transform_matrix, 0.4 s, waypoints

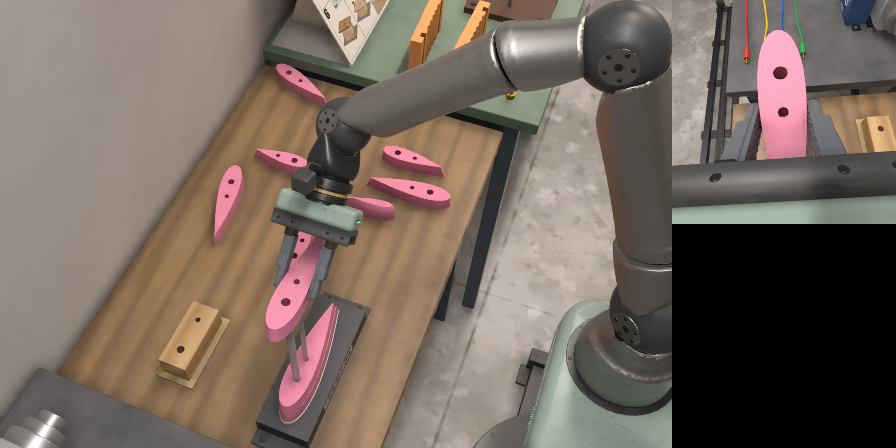R 497 147 1066, 0 77 -64, 100 0 0, 40. Base. Camera 221 639 1985, 24 -53 -81, -92 -38 -2
matrix: -0.005 1.000 0.000 0.497 0.643 0.004 0.766 0.147 0.766 0.004 -0.643 1.066; gripper: 0.040
base: 0.000 0.000 0.000

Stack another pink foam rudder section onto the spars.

matrix: -0.004 1.000 -0.001 0.497 0.698 0.004 0.716 0.148 0.716 0.002 -0.698 1.058; gripper: 0.030
